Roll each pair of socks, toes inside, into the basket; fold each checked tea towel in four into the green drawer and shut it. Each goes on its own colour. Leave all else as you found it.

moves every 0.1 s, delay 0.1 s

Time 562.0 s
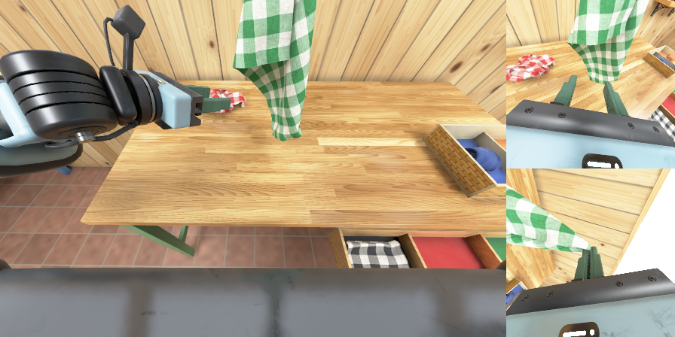C555 R517465356522534591466415540002e566486282 L484550330559542569576500435050e380551276 E500555

hold
hold
hold
hold
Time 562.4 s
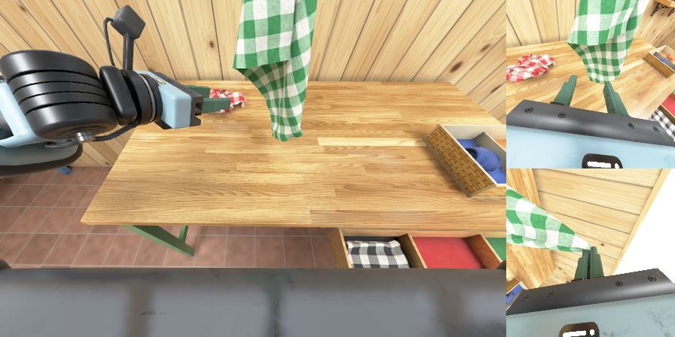C555 R517465356522534591466415540002e566486282 L484550330559542569576500435050e380551276 E500555

hold
hold
hold
hold
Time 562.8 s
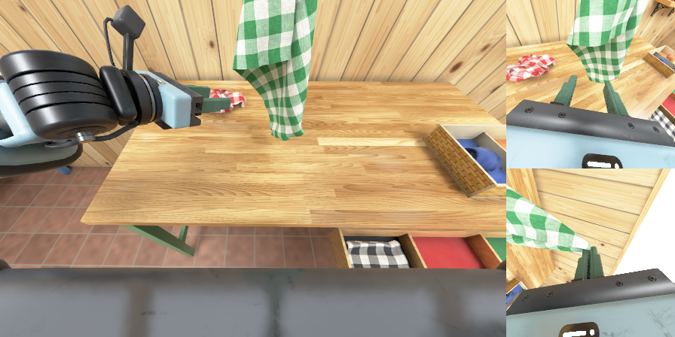C555 R517465356522534591466415540002e566486282 L484550330559542569576500435050e380551276 E500555

hold
hold
hold
hold
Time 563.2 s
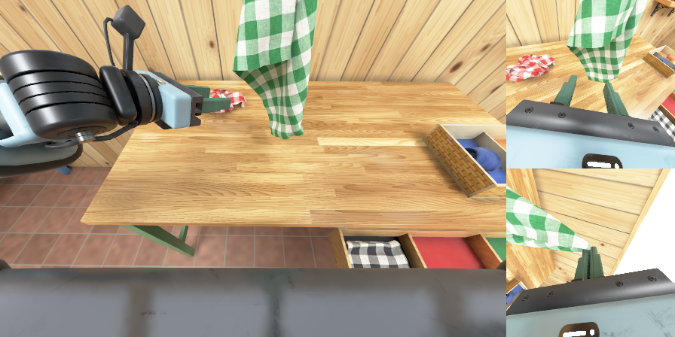C555 R517465356522534591466415540002e566486282 L484550330559542569576500435050e380551276 E500555

hold
hold
hold
L512508498499495501506
L525515496497491502512
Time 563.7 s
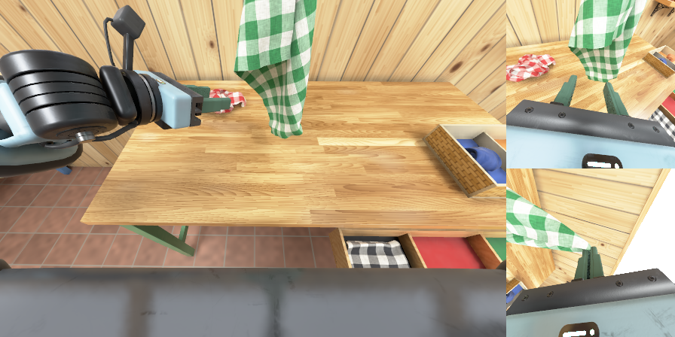C555 R517465356522534591466415540002e566486282 L484550330559542569576500435050e380551276 E500555

R501500501 L531516494497489502500
L531514494497488501505
L530513494497488501500e548503527
L530514495497489502504
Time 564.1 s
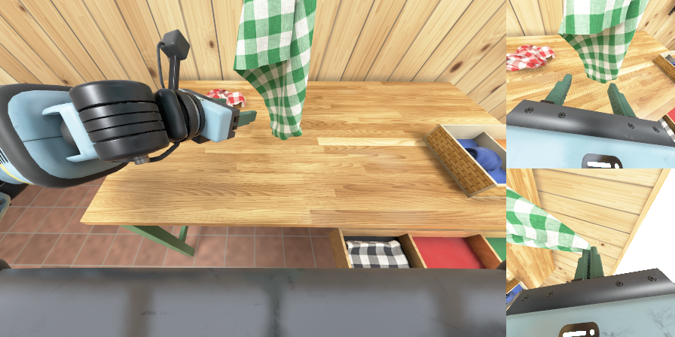C555 R517465356522534591466415540002e566486282 L496556328546546575585500448067e397555289 E500555

L530514497498488502500
L529516499498488501500
L528516500498488501500e546492513
L528515500498487501509e545479512
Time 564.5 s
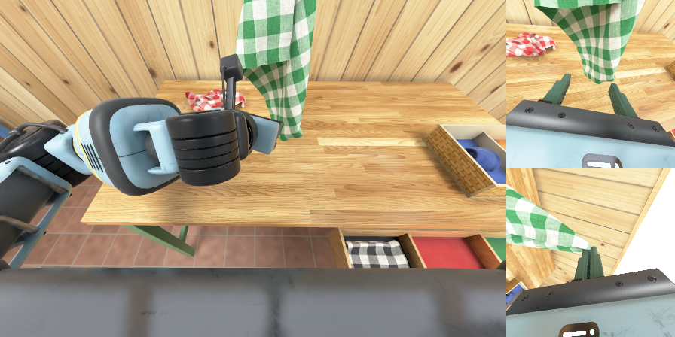C555 R517465356522534591466415540002e566486282 L509563327532550581593500464071e419557297 E500555

L530513500499487500500e547476509
L531514501499488500500e547477505
R500500500 L528514504499488501500e546478502
L525514508499488501500e543479499
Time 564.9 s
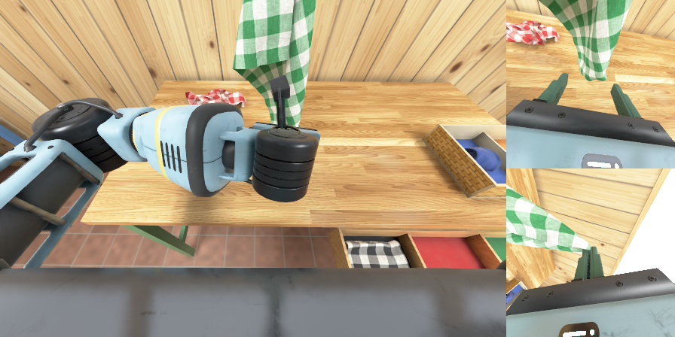C555 R517465356522534591466415540002e566486282 L522569327515552584598500482080e439548301 E500555

L522515514499488500500e538481496
L518514517499489499500e532484494
L510509511500493500500e519491496
L503504503500498500500e506498499
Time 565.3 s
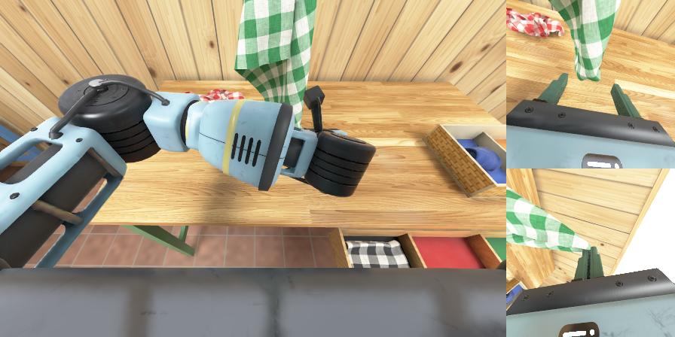C555 R517465356522534592466415540002e566486282 L531576333499553585600500501080e456540300 E500555

hold
hold
L500500500
hold
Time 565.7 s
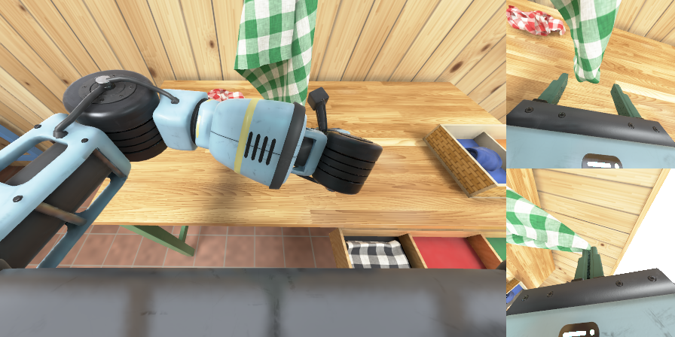C555 R517465356522534591466415540002e566486282 L532576333498553585600500503080e458539299 E500555

hold
hold
hold
hold
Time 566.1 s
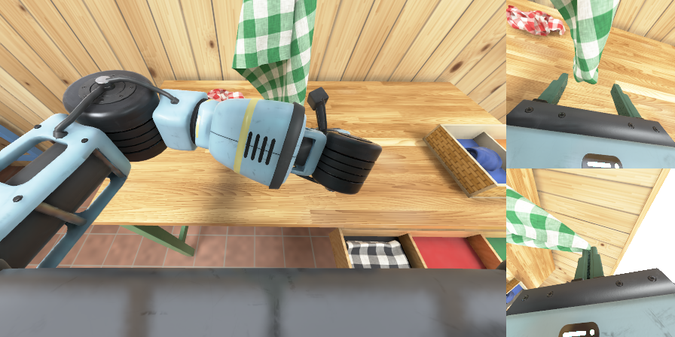C555 R517465356522534591466415540002e566486282 L532576333498553585600500502080e458539299 E500555

hold
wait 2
L500504510500500500496e499494500
L499507519499500500491e499490500
L499507522e498493500
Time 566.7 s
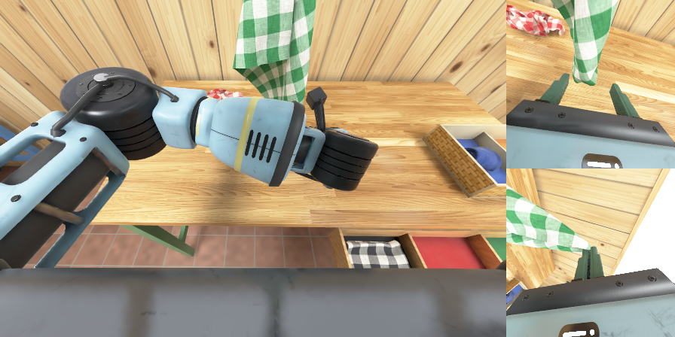C555 R517465356522534591466415540002e566486282 L532577336498553585600500503071e458538299 E500555

L499506520500501500490
L500505515500501500500
L500504510
L501501505
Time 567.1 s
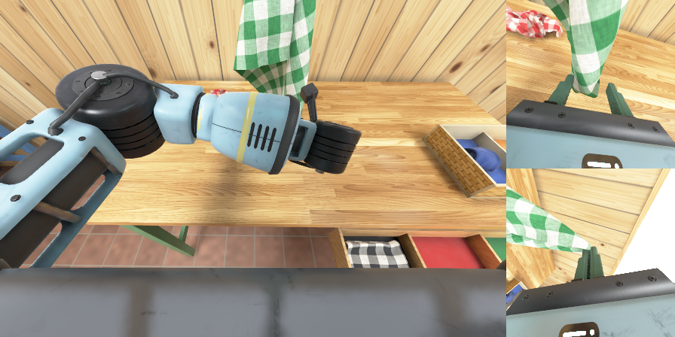C555 R517465356522534591466415540002e566486282 L532580344498553585600500502061e457537300 E500555

L500500502
hold
L500500500500500500488
hold
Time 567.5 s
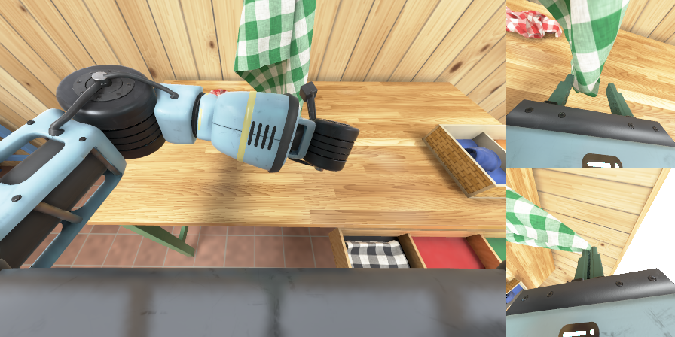C555 R517465356522534591466415540002e566486282 L532580345498553585600500502061e457537300 E500555

L500501500
hold
L500500500500500500488
hold
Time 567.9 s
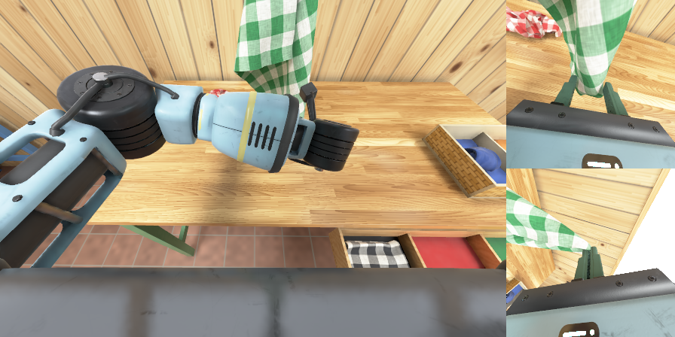C555 R517465356522534591466415540002e566486282 L532581345498553585600500502042e457538300 E500555

hold
hold
hold
hold
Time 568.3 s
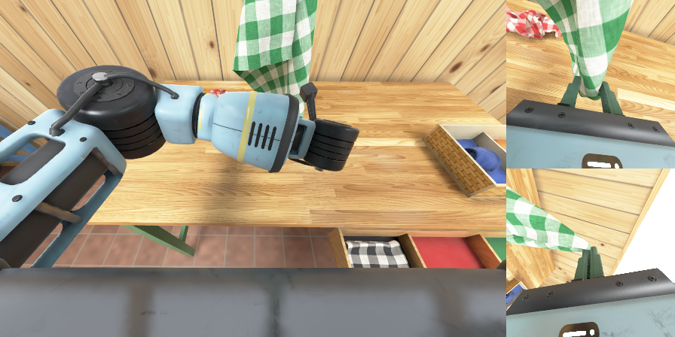C555 R517465356522534591466415540002e566486282 L532581345498553585600500502037e457537300 E500555

hold
hold
hold
hold
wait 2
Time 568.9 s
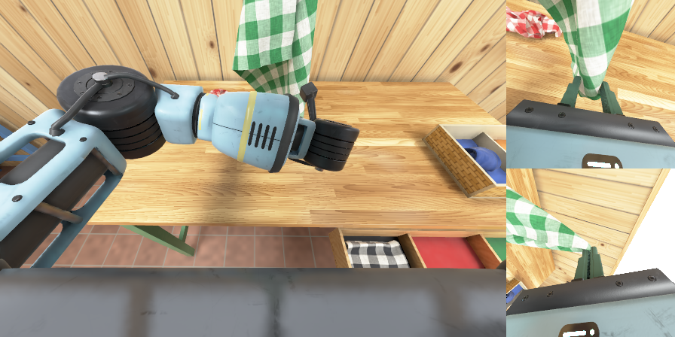C555 R517465356522534591466415540002e566486282 L532581345498553585600500502037e457537300 E500555

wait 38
L500500500500500500490
L500500500500500500490
L500500500500500500492
hold
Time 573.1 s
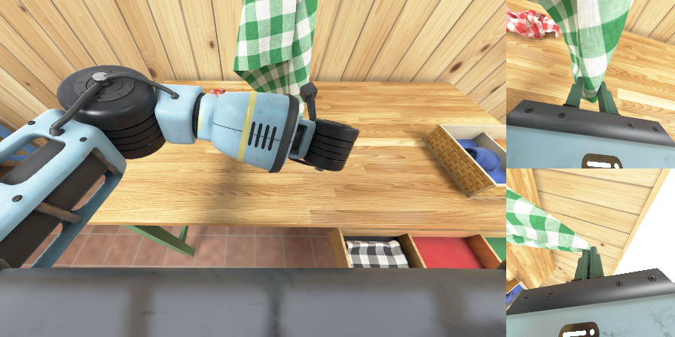C555 R517465356522534591466415540002e566486282 L532581345498553585600500502027e457537300 E500555

L500500500500500500490
hold
L500500500500500500497
hold
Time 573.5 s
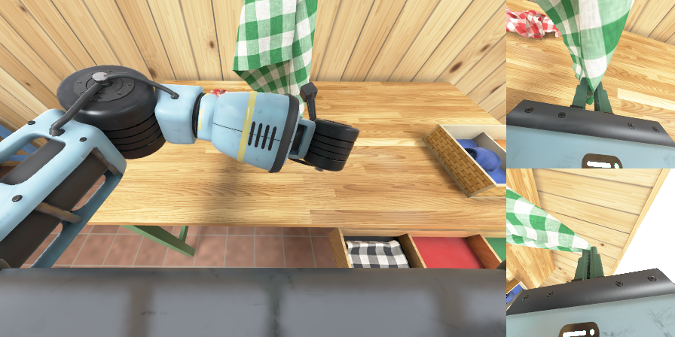C555 R517465356522534591466415540002e566486282 L532581345498553585600500502014e457537300 E500555

L500500500500500500495
L500500500500500500495
hold
hold
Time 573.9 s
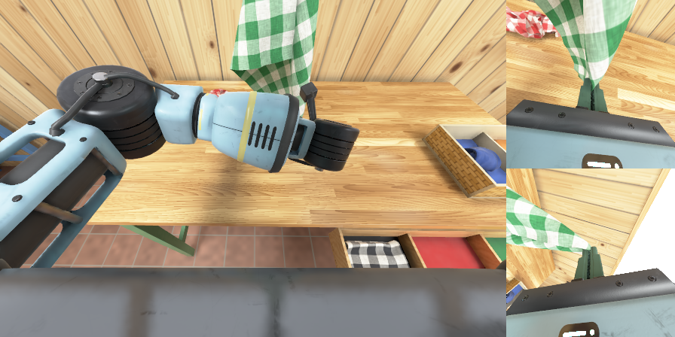C555 R517465356522534591466415540002e566486282 L532581345498553585600500502003e457537300 E500555

hold
hold
hold
hold
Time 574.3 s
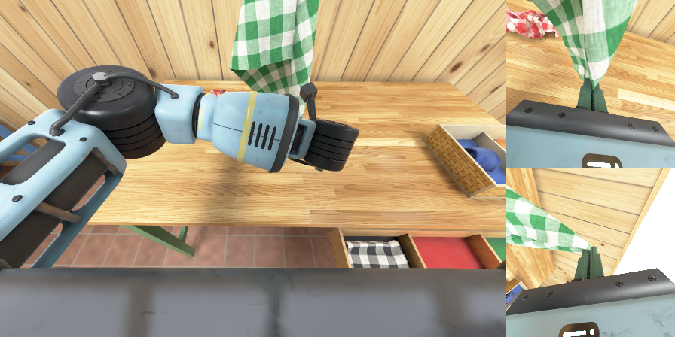C555 R517465356522534591466415540002e566486282 L532581345498553585600500502003e457537300 E500555

hold
hold
hold
hold
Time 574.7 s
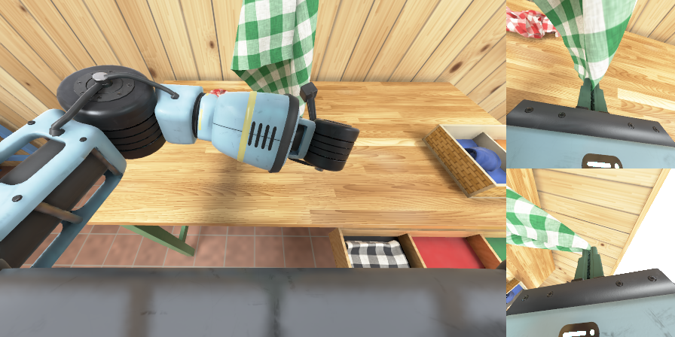C555 R517465356522534591466415540002e566486282 L532581345498553585600500502003e457537300 E500555

hold
hold
hold
hold
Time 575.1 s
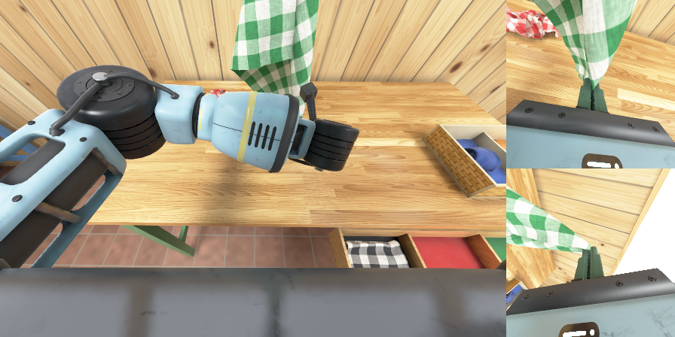C555 R517465356522534591466415540002e566486282 L532581345498553585600500502003e457537300 E500555

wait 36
R505505499499500504500 L487498498498502501500
R511511499498499508500 L474495495496503501500
R514514499497498509500 L468494496496503501500
R513514497496498509500 L467494497496504502500
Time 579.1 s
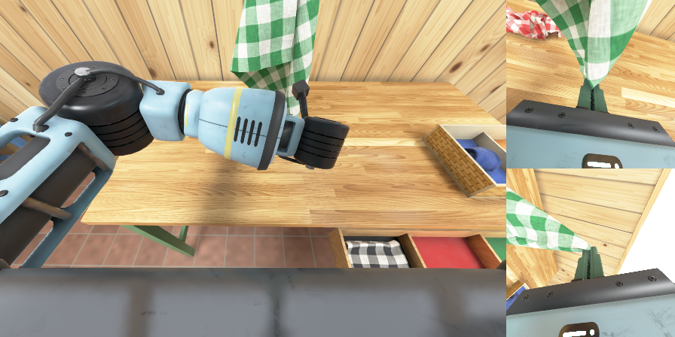C555 R519467355519536591471414541002e570488283 L526580344500556583600501499003e451536301 E500555

R513513496496498509500 L466494496495504502500
R512513497497498508500 L465494496495503501500e462491499
R512513497497498508500 L466494497496503501500e463490496
R512513496496498508500e520512504 L467493497496504502500
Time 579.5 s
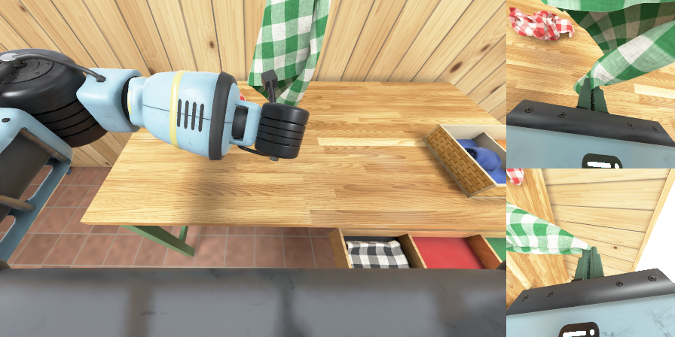C555 R525472354511543590480412544002e579492285 L512576342503561579600503494003e434532301 E500555

R512512494496499507500 L469492497496503502500
R511518496494500505500 L469496494495503502500e466493492
R510513494495500505500 L470488495496503501500
R510515494495500504500 L469488494495502501500
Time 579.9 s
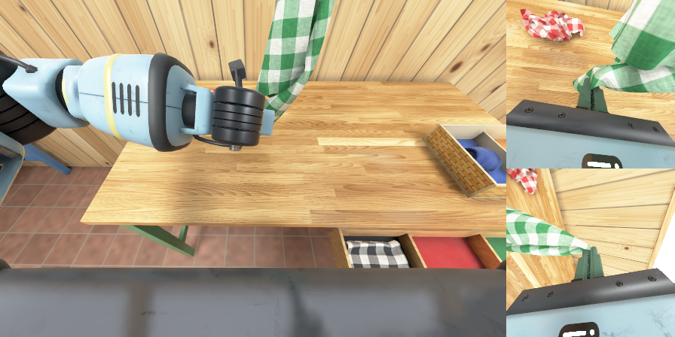C555 R530479352505549587488414549002e587497286 L498574340506566575599505488003e418529298 E500555

R510516494494500504500 L469487495495502501500
R510516494494501504500 L469487496495503501500
R509517495495501504500 L469487495496503501500
R508517494495500503500 L469486493496503501500e469491481
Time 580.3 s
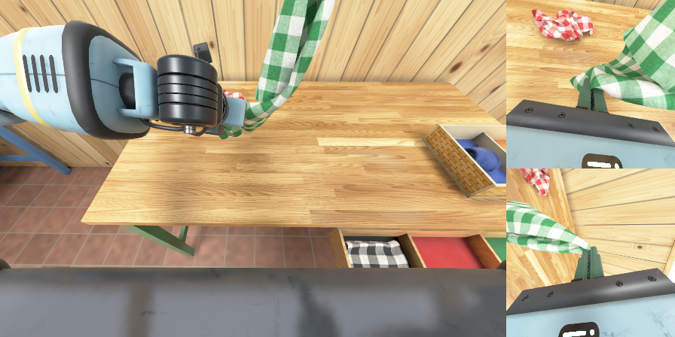C555 R534486349502556583494417556002e593501287 L484568338508571570599505484003e403527292 E500555

R510517493494500504500 L469485492495503502500e471490480
R510518492494500504500e514506496 L471485492495502502500e474492481
R509520492494500502500e515502494 L473483492497502501500e477493481
R507522491493500501500e512503496 L476481492498502501500
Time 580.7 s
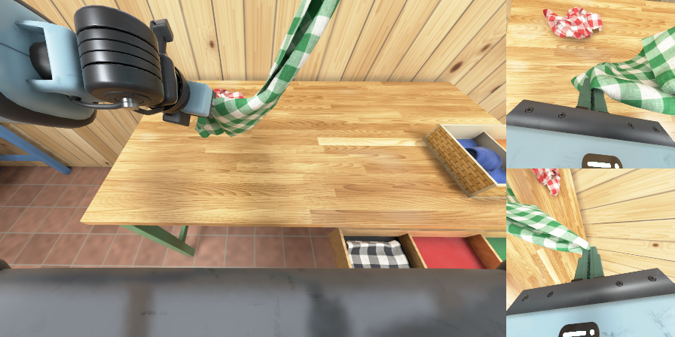C555 R538494346498563578498422563002e598505286 L471562335509576565598506479003e391523284 E500555

R505525489492500501500e511505497 L477479492498502502500
R505527488491500500500e512502494 L477479492497501502500
R505528487491500500500e511503494 L477477493498501501500
R505529487492500500500 L475477494498501502500
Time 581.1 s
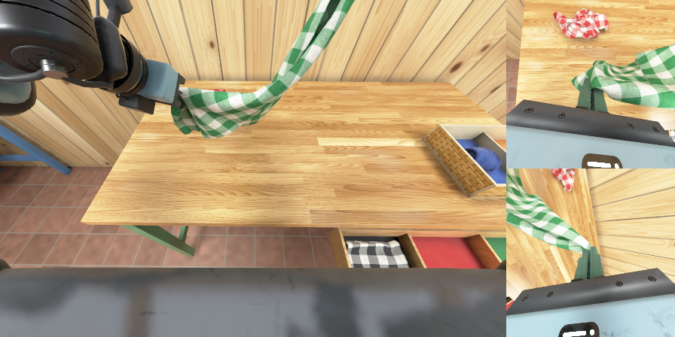C555 R541504342498571571499429571002e604507284 L461553331509578562597507476003e382520276 E500555

R505529487492500500500e510508498 L476477494498502502500
R505529487492500500500e511502494 L477476494498502501500
R505529487491500500500e511503494 L477477494498501501500
R505529487491500500500 L476476494498501502500
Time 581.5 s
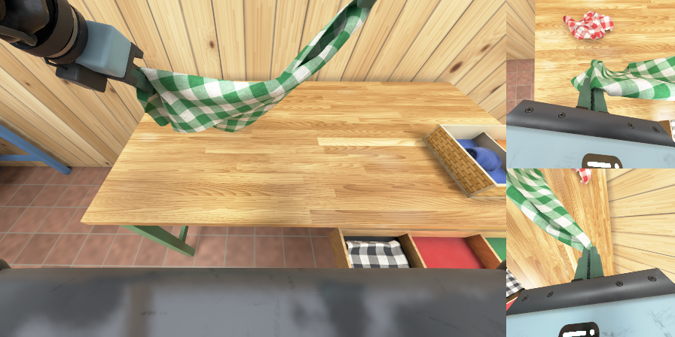C555 R543517336498578562499438578002e609509282 L450543328510580560596508473003e376518268 E500555

R505528487492500500500 L477475494498501502500
R504526488492500499500 L479478494498501502500
R502516492 L487486496499501501500
R500505497498500500500
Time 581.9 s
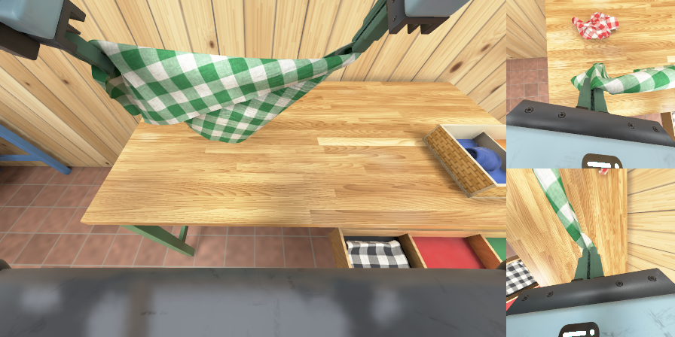C555 R545529331498585552498448585002e613513281 L440532326509582557595510472003e372516262 E500555

L499500500
hold
hold
hold
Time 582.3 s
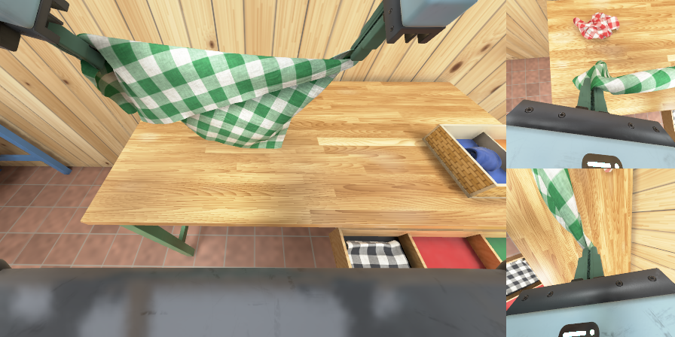C555 R545531330498586550498450586002e613514281 L439531325509582557595510471003e371516261 E500555

hold
hold
hold
hold
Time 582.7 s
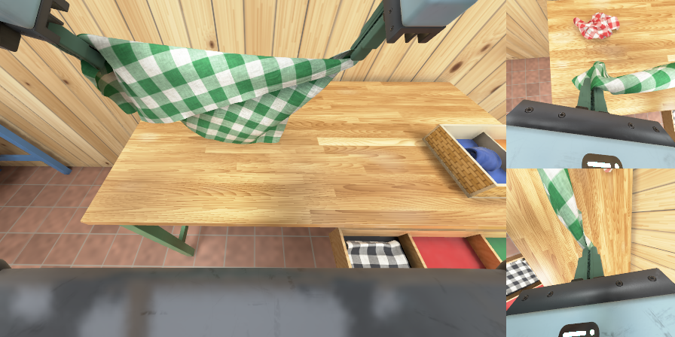C555 R545530330498586551498449586002e613514281 L439531325509582557595510471003e371516261 E500555

hold
hold
hold
hold
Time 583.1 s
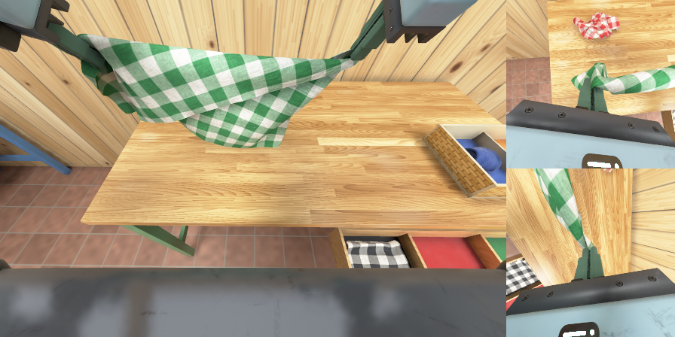C555 R545530330498586551498449586002e613514281 L439531325509582557595510471003e371516261 E500555

hold
hold
hold
hold
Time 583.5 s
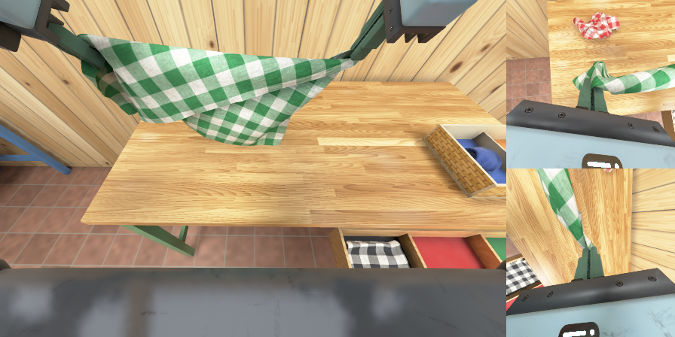C555 R545530330498586551498449586002e613514281 L439531325509582557595510471003e371516261 E500555

hold
hold
hold
hold
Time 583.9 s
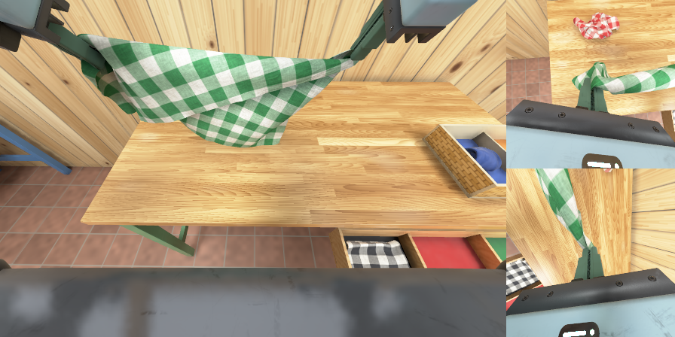C555 R545530330498586551498449586002e613514281 L439531325509582557595510471003e371516261 E500555

hold
hold
hold
hold
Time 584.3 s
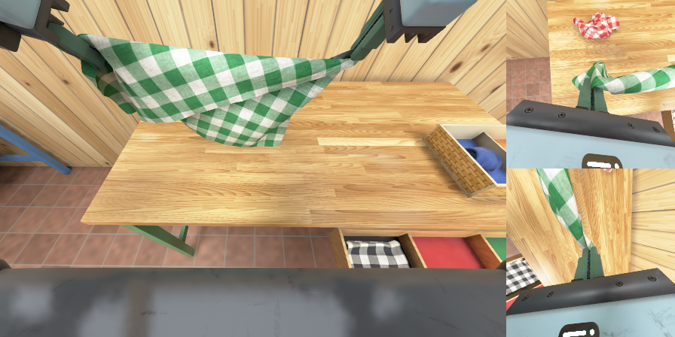C555 R545530330498586551498449586002e613514281 L439531325509582557595510471003e371516261 E500555

hold
hold
hold
hold
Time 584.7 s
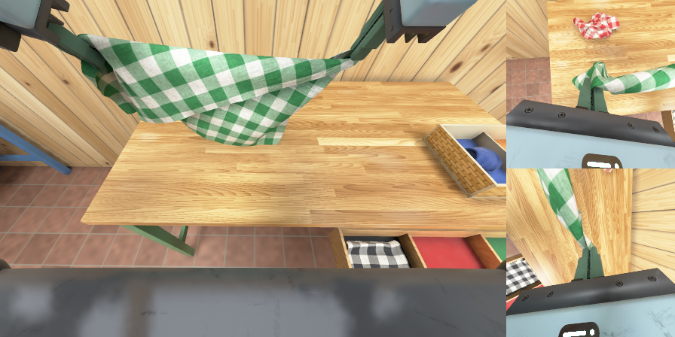C555 R545530330498586551498449586002e613514281 L439531325509582557595510471003e371516261 E500555

hold
hold
hold
R502512505497500500500 L498513504497500501500
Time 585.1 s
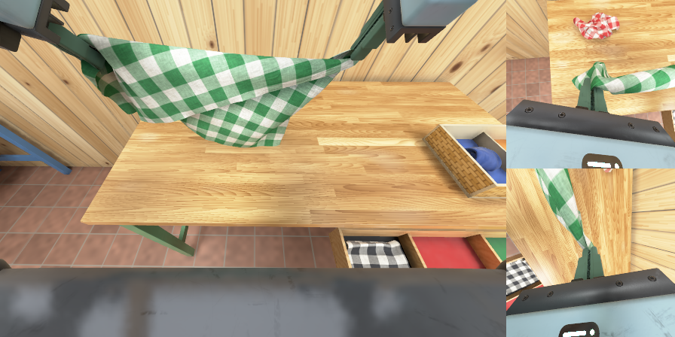C555 R545530330498586551498449586002e613514281 L439531325509582557595510471003e371516261 E500555

R504524510494500500500 L497526509494500501500
R504529513493500499500 L497531513493500501500
R503526514494500499500 L498530514493500501500e503506507
R502524515495500500500 L499529514494500501500
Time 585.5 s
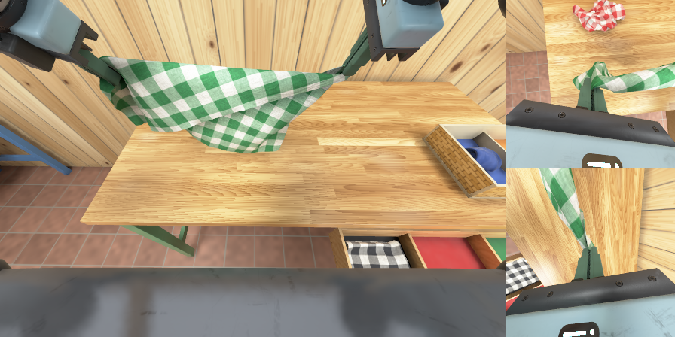C555 R546540334499590544498456590002e613518282 L438542329507587550595509470003e372519263 E500555

R502523517495500500500 L501527514494500501500
R500522518495500500500 L501526516495500501500
R499522518496500500500 L500525518495500500500
R500521519496500500500 L501526519495500500500
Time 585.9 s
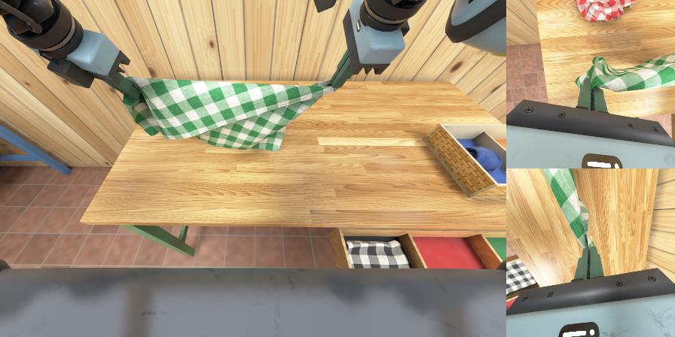C555 R547550341499593537498463593002e611523285 L438553336506591542595508469003e374522268 E500555

R501520521496500500500e491506507 L501526519495500501500
R500520521496500500500e490504507 L501526518495500501500
R499520520497500500500e489506508 L500526518495500501500
R500521518497500500500 L500527518496500501500
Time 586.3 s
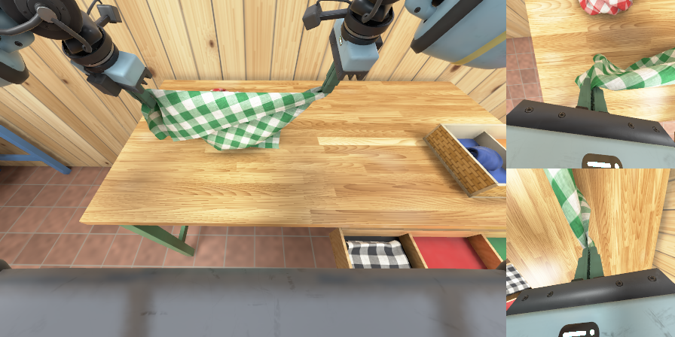C555 R546558350499595531498469595002e607526289 L438564344505594534595506469003e378525274 E500555

R501521518497500500500 L500529517496500501500
R500520517 L500530516496500500500
R499518516499500500500 L501530516496500500500e511508511
R499518516 L502529516496500501500
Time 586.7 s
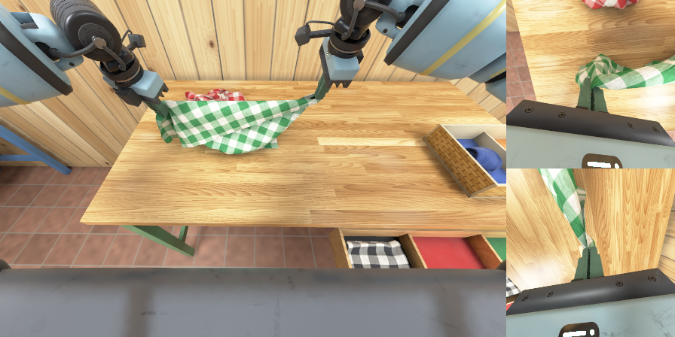C555 R546568358499596527498473596002e603530292 L438578352505596528595505469003e383530279 E500555

R501517517499500500500 L503527515496500501500
R500519517 L502529514496500501500
R499517518499500500500 L501528515497500501500
R499517518 L501528515497500500500
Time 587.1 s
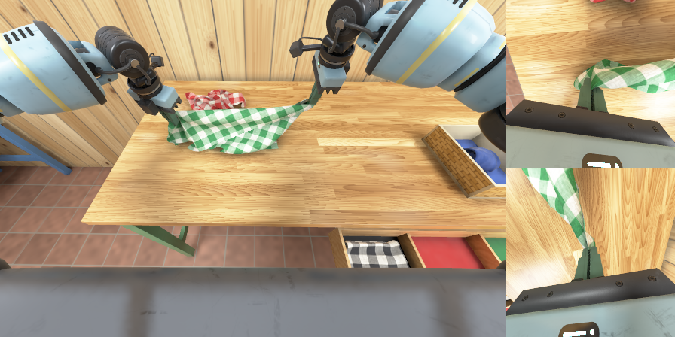C555 R546576366499597525498475597002e598534294 L439591358503598521595504468003e389535285 E500555

R500516516499500500500 L501526513496500500500
R500510510 L501517508
hold
hold
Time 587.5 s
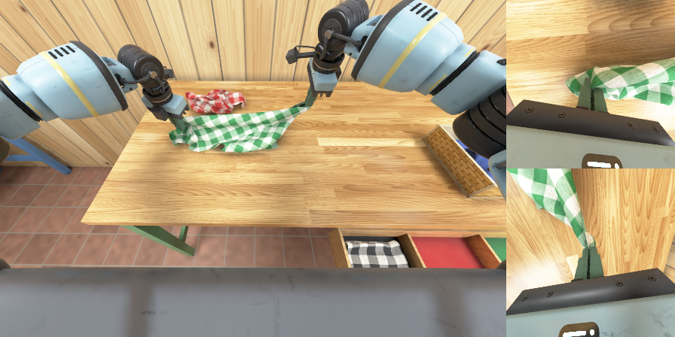C555 R546582371499597524498476597002e593536297 L440600363503599517595503468003e396540289 E500555

hold
hold
hold
hold
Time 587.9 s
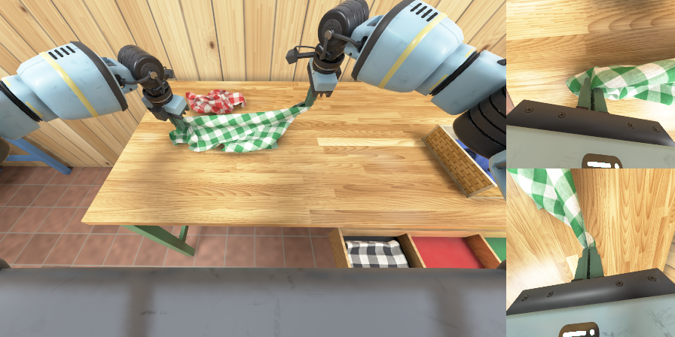C555 R546582371499597524498476597002e593536297 L440600363503598517595503468003e396540289 E500555

hold
R501490496501500500500 L502487497502500500500
R502480492502500500500 L503475494503500500500
R502475490503500500500 L502468492503500500500
R501476490503500500500 L502468492503500499500
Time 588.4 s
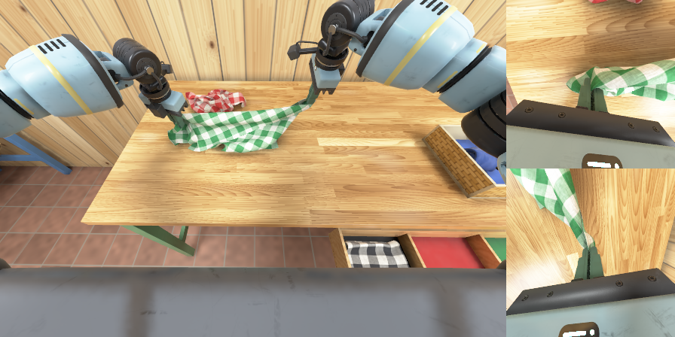C555 R547577370499597526498474597002e595535296 L441594362503598520595504468003e394538288 E500555

R502478490502500500500 L502469492503500499500
R503480490502500500500 L502471492503500499500
R503479490503500500500 L503470492503500500500e493484493
R502478490503500500500 L502470492503500500500
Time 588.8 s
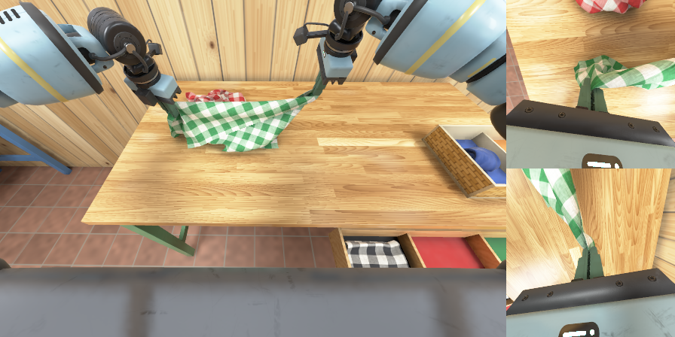C555 R548568365499595530498470595002e600531294 L442581358504597525595504468003e390532285 E500555

R503477490502500500500 L502470492503500499500
R504478490502500500500 L501472492503500499500
R504478490502500500500 L501471493504500500500
R503478490502500500500 L502470493504500500500
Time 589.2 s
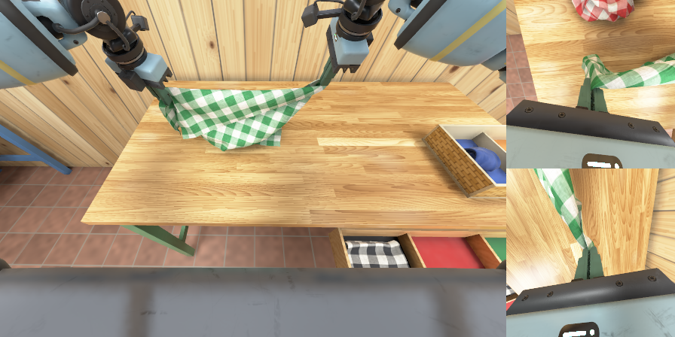C555 R549558361499594534498466594002e603526291 L442568355505595529595505469003e388526283 E500555

R502478488503500500500 L502470490503500499500
R502479486503500500500 L501472488503500499500
R503480483503500500500 L502474484504500499500
R503482481503500500500 L503476482505500499500
